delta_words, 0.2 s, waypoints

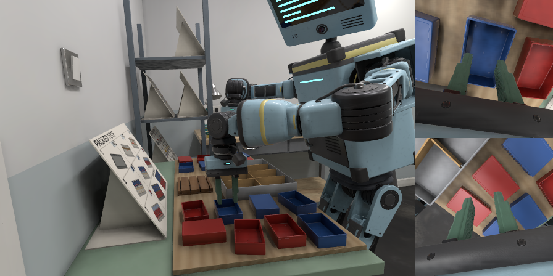R 110 164 1123, -10 99 -8, -90 -6 42, 28. L 42 279 642, 1 100 0, -99 1 -11, 33. Base. Camera 344, -1 16 99, 100 5 0

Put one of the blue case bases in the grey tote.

R left 6 down 2 away 19 tipaway 2 ccw 7 tipright 1 L down 11 tipaway 0 open 3 B500500500
